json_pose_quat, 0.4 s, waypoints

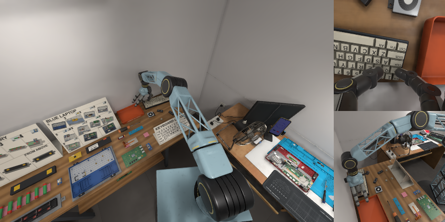R 911 333 57, -4 7 -100, -47 88 8, 22, tips 0 -24 176, 30 125 157, 0 22 178, -30 125 157. Camera 17 198 956, 63 -5 -77, -8 -100 0
{"arm": {"position": [0.911, 0.333, 0.057], "rotation": [0.011, 0.245, -0.969, -0.040], "gripper": 0.022, "thumb": [0.000, -0.024, 0.176], "index": [0.030, 0.125, 0.157], "middle": [0.000, 0.022, 0.178], "ring": [-0.030, 0.125, 0.157]}}

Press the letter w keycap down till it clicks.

{"arm": {"position": [0.911, 0.332, 0.066], "rotation": [0.012, 0.245, -0.969, -0.042], "gripper": 0.023, "index": [0.030, 0.124, 0.157], "middle": [0.000, 0.021, 0.178], "ring": [-0.030, 0.124, 0.157]}}
